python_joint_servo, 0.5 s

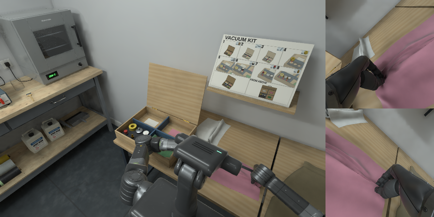R joints 82 45 -79 116 45 -81 70, 518 -147 16, 0 0 -100, 100 2 0, 0, tips 14 35 125, 18 50 125, 4 49 126, -13 47 122, -28 49 110. L joints 73 36 -69 116 38 -91 68, 510 102 18, 1 0 -100, -100 3 -1, 0, tips 14 -36 124, 17 -49 125, 5 -50 126, -12 -47 122, -27 -49 109. Torso joints 188. Base. Camera -151 -108 903, 63 49 -60, 58 -81 -6
right.servo_j([1.437, 0.786, -1.382, 2.031, 0.777, -1.407, 1.227])
right.gripper.move(0.000)
right.move_thumb(0.014, 0.035, 0.125)
right.move_index(0.018, 0.050, 0.125)
right.move_middle(0.004, 0.049, 0.126)
right.move_ring(-0.013, 0.047, 0.122)
right.move_little(-0.028, 0.049, 0.110)
left.servo_j([1.280, 0.627, -1.200, 2.029, 0.666, -1.585, 1.192])
left.gripper.move(0.000)
left.move_thumb(0.014, -0.036, 0.124)
left.move_index(0.017, -0.049, 0.125)
left.move_middle(0.005, -0.050, 0.126)
left.move_ring(-0.012, -0.047, 0.122)
left.move_little(-0.027, -0.049, 0.109)
torso.move(0.188)
base.move(0.000, 0.000, 0.000)

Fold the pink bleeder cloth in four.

right.servo_j([1.450, 0.791, -1.371, 2.029, 0.795, -1.414, 1.213])
right.move_thumb(0.018, 0.062, 0.114)
right.move_index(0.020, 0.035, 0.118)
right.move_middle(0.005, 0.042, 0.122)
right.move_ring(-0.013, 0.048, 0.122)
left.servo_j([1.290, 0.625, -1.192, 2.023, 0.680, -1.593, 1.184])
left.move_thumb(0.018, -0.060, 0.115)
left.move_index(0.020, -0.035, 0.119)
left.move_middle(0.005, -0.043, 0.122)
